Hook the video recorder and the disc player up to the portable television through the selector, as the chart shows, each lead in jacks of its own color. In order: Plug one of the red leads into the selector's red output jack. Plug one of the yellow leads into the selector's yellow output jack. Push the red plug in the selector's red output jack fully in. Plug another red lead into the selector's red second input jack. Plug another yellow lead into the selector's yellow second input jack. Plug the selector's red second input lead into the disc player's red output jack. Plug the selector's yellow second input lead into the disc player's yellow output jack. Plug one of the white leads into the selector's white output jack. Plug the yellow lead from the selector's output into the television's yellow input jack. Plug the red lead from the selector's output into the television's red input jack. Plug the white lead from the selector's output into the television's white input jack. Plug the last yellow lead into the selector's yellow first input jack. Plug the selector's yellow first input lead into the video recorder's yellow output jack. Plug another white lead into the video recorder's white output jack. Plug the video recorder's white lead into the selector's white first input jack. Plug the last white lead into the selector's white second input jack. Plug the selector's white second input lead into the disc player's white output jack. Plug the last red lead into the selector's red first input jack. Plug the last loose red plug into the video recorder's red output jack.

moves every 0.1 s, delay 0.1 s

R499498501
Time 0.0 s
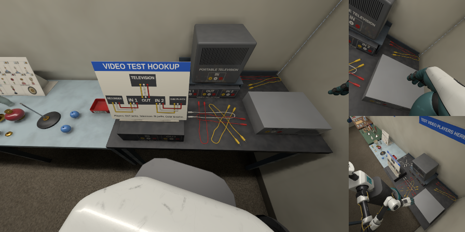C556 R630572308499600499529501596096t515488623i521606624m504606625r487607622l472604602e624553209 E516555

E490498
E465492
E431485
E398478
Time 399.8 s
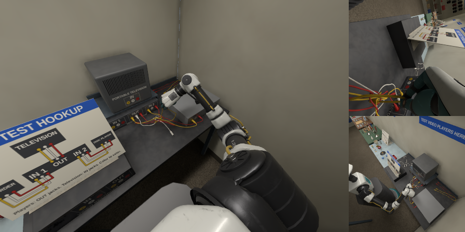C546 R486620380461584537432500427000t514544625i518549625m507545563r490543556l478542551e562602320 E462545

R499491497
R499491498
R500491498
R500491498
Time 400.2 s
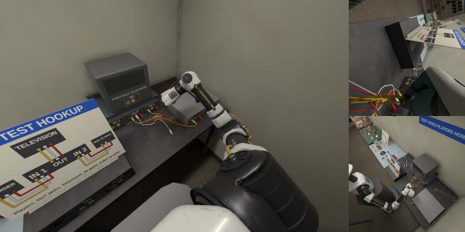C546 R486617379461584537432500427000t514544625i518549625m507545563r490543556l478542551e562601321 E462545

R500491497
R500492497
R500492497
R500491497
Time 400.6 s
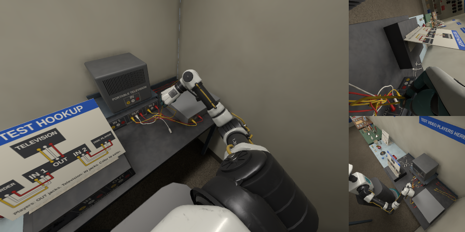C546 R487615379461584537432500427000t514544625i518549625m507545563r490543556l478542551e563600321 E462545

R500491497
R500493497
R500495498
hold
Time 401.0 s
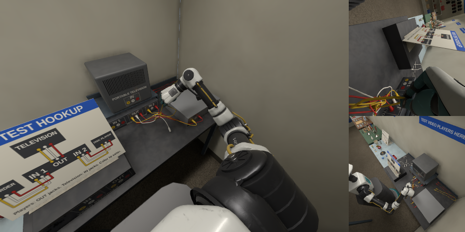C546 R487613378461584537432500427000t514544625i518549625m507545563r490543556l478542551e563599322 E462545

hold
hold
hold
R501498498
R502500497
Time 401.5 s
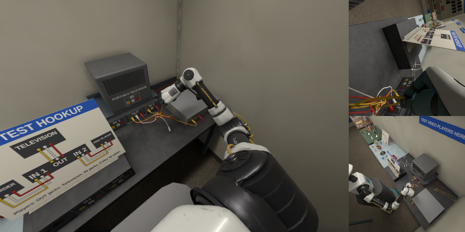C546 R487613379461584537432500427000t514544625i518549625m507545563r490543556l478542551e563599322 E462545

R504501496
R505501496
R505501496500499500500
R505501496
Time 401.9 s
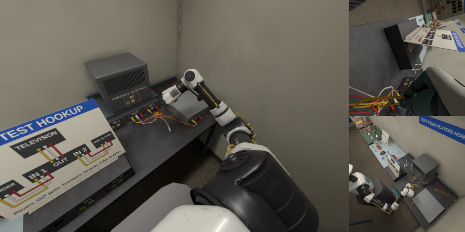C546 R488614378461584537432500427000t514544625i518549625m507545563r490543556l478542551e566598321 E462545

R505501496
R505501496500499499500
R505501496
R505501496
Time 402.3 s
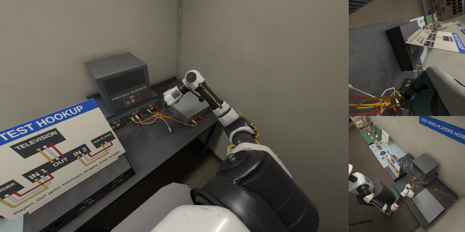C546 R490615377461585536433501426000t514544625i518549625m507545563r490543556l478542551e568597320 E462545

R505501496
R505501496500499500500
R504501496
R504501496
